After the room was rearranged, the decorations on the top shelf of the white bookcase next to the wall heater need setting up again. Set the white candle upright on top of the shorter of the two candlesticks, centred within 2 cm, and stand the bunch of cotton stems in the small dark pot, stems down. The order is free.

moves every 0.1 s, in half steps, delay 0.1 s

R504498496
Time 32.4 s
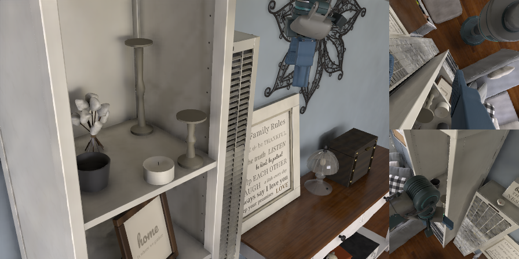C526 R561578468500600500497500400090e623537401

R497498490500502502500
R488496483499502508500
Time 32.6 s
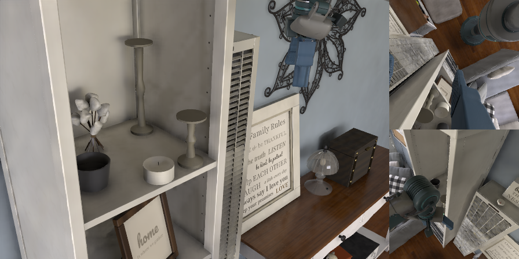C526 R561578468500600500497500400090e623537401

R473494469500504516500
R457494452498508522496
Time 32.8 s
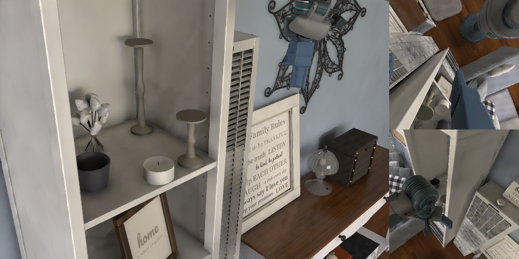C526 R559578466496600499496499400090e624537400

R444494441499512528500
R434494441499512532500
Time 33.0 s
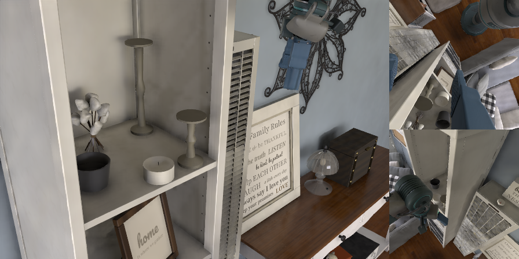C526 R553578461488599499492498400086e626537398

R426494443500512534500
R420498448500512534500
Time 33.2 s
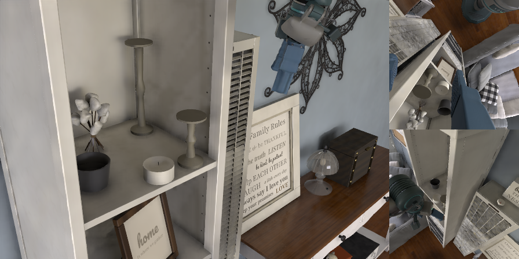C526 R546578455476597501488498401086e629536394

R413502455500512534500
R406504463501510534500
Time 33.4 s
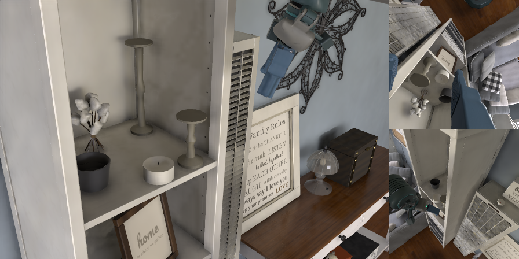C526 R537578450465594502484496401086e631536392

R401506476503510534500
R400506486503510532500
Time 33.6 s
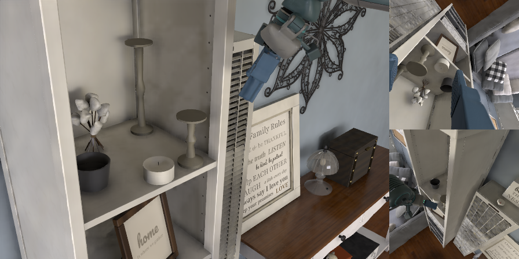C526 R526578447455589504481495402086e632536391

R400506502503508528500
R399506516503506526500
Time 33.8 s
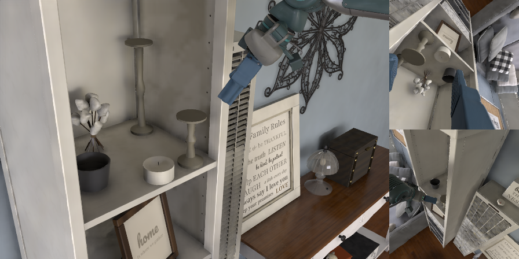C526 R515579446447584507478494403086e631536392

R402508528504506524500
R405508536504506522500
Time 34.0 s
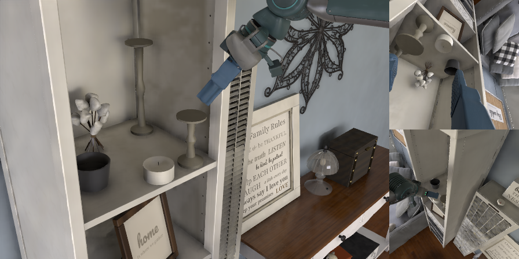C526 R505580449440580509476494403086e626537394

R409510537504506522500
R410512539504506522500
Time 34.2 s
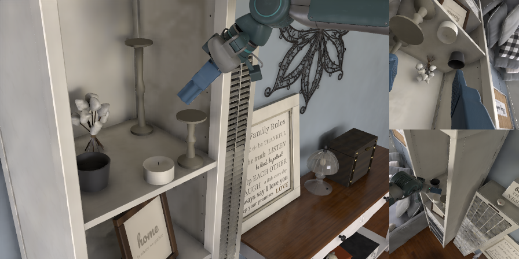C526 R494582453435575511475493403086e620537397

R410514541506506519500
R410516545506506519500
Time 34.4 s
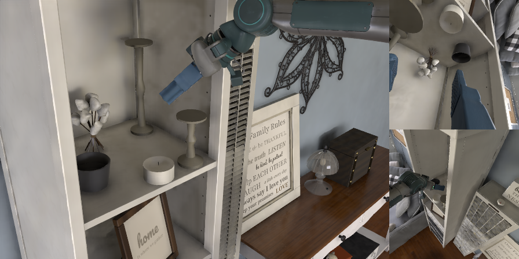C526 R485583457431571514473493404086e614539401

R410516547506504519500
R411514549506504517500
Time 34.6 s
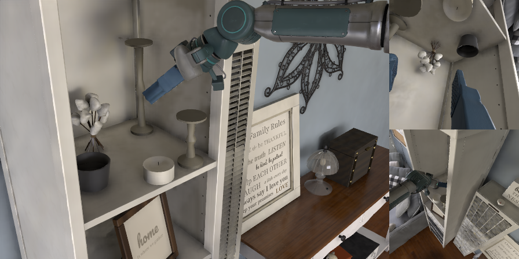C526 R475585462427566516472493404086e607541404

R413512549506506517500
R414512547506506517500
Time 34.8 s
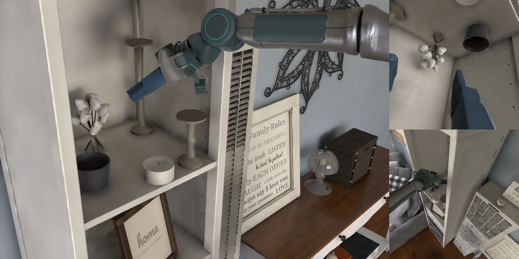C526 R465587468424562519471493405086e600543408

R416512547506504517500
R417512549506504517500
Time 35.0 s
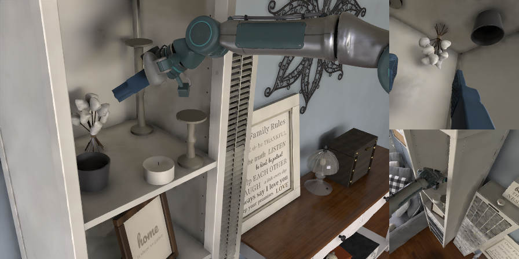C526 R456589473421557521470493405086e593547412

R423514548506504516500
R432512541505504514500
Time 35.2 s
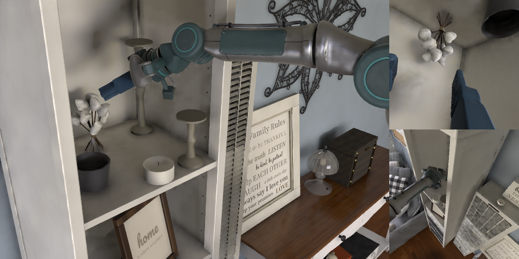C526 R447590478418553523469493405086e586552416

R449508529505502512500
R470504517505502508500
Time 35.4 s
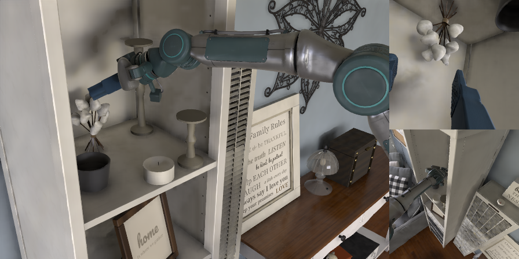C526 R440592483416549524468493405086e580557420

R487500507
hold
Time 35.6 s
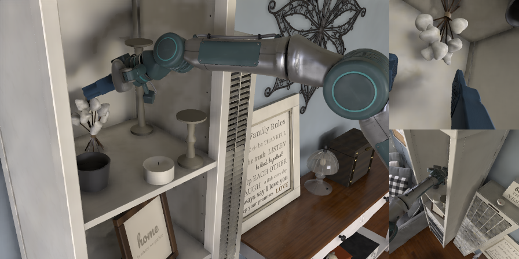C526 R437593484416547525468494406086e576559422

hold
R504496498500500502500
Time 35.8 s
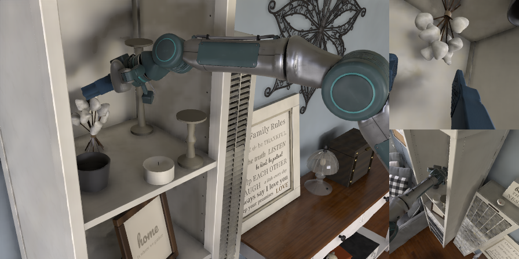C526 R437593484416547526468494406086e576560422

hold
hold
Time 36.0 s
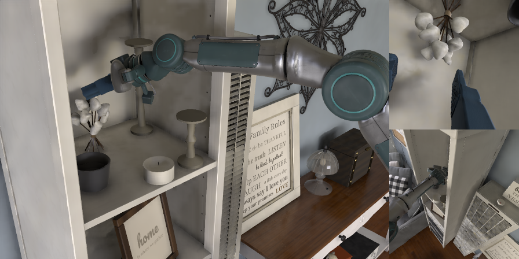C526 R437593484415546526468493406086e576560422

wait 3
R505494493
R507494493
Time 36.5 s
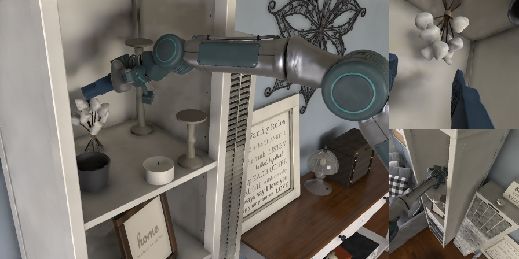C526 R437593485415546526468493406086e576560422

hold
hold
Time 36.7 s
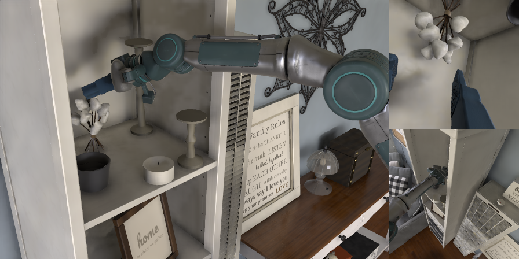C526 R437592484415546526468493406086e576560422

hold
R496504500
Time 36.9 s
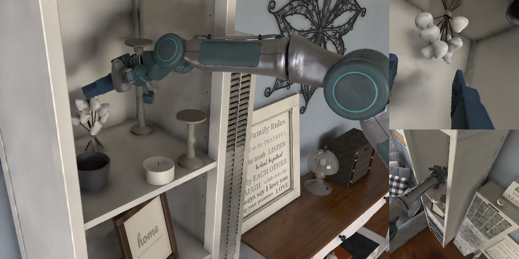C526 R437592484415546526468493406086e576560422

R490512503
R479524508
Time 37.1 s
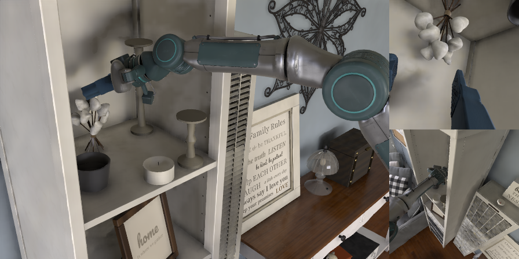C526 R437593485415546526468493406086e576560422

R471530511
R471532511
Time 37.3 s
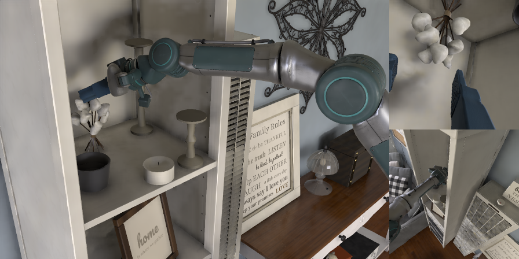C526 R434596486415547526468493406086e573562423

R477526508
R484518504
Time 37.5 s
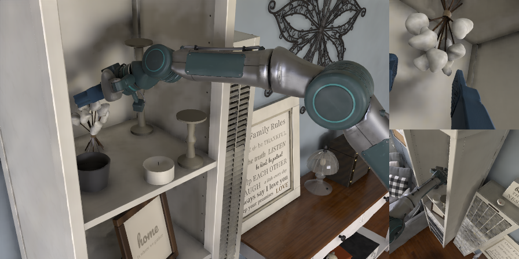C526 R430600488415547526468493406086e570566425

R488510503
R494506503
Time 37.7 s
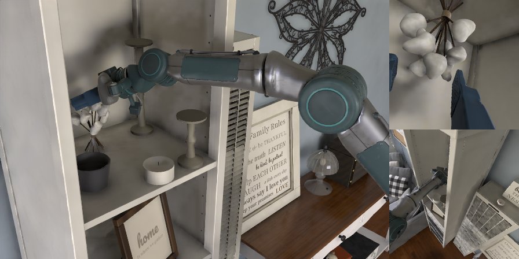C526 R428602488415547526468493406086e568569426

R498504500
hold
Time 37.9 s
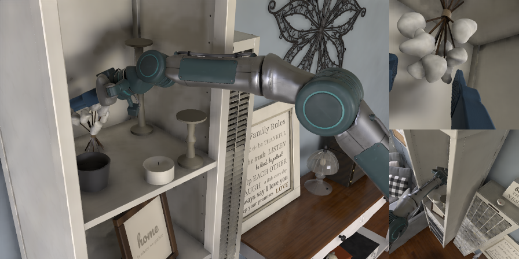C526 R427603489415546526468493406086e566570427

hold
hold
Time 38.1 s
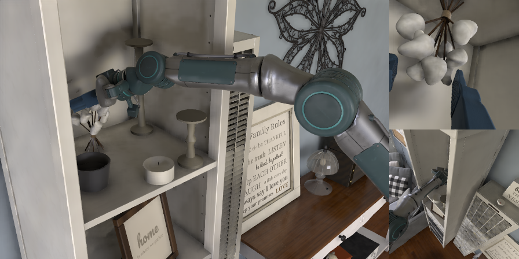C526 R427603489415546526468493406086e566570427

R504498498500500500464
R504498498
hold
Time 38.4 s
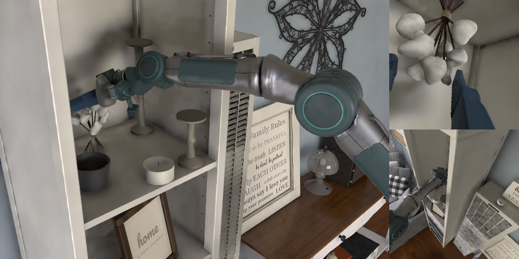C526 R427603489415546526468493406086e566570427

hold
hold
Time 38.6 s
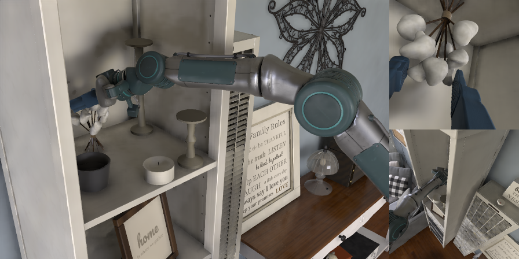C526 R427603489415547526468493406072e566571427

hold
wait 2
R504488496
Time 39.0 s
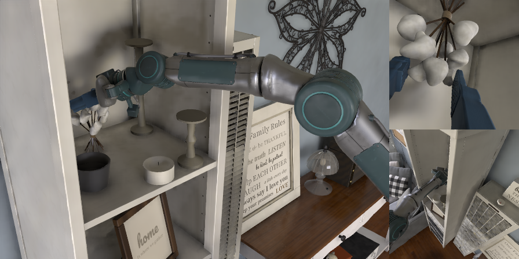C526 R427603489415546526468493406072e566571427

R505476493
R508458481500494500500
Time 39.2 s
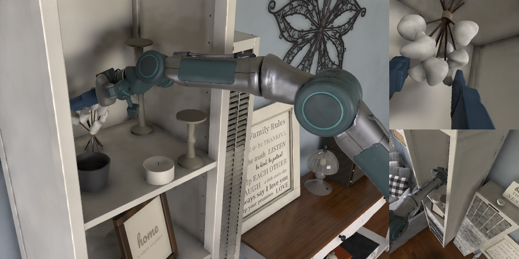C526 R427602489415546526468493406072e566571427

R513444467502490500500
R519440452500486500500
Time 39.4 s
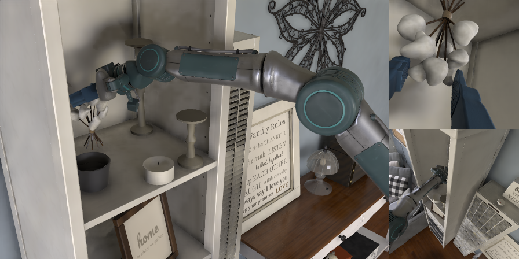C526 R427598487415546524470493405072e567570426

R522444439500482500500
R518454442500482500500
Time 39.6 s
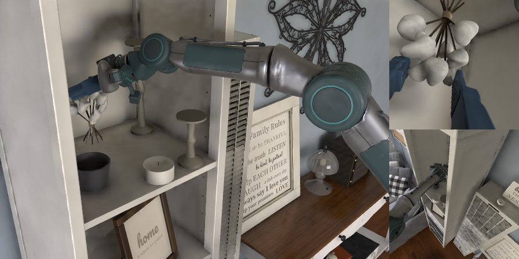C526 R429592482414546519475494403072e569567425

R513466452500486500500
R511480467500490500500
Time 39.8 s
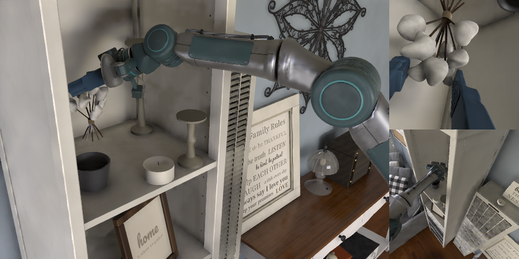C526 R431587476413546514481494402072e571564423

R508486477500494500500
hold
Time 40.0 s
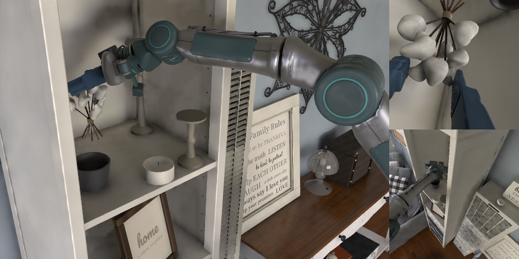C526 R431586473412546511484494401072e573562422

hold
R504496496
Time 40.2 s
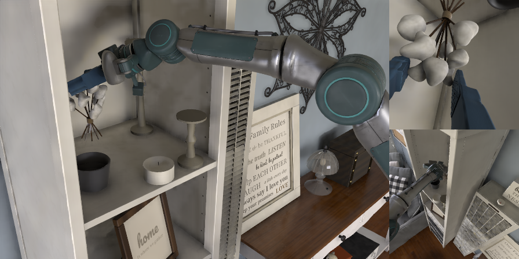C526 R431585472412547511485494401072e573562422

hold
R505496493
R507492485500496500500
R511486471500492500500
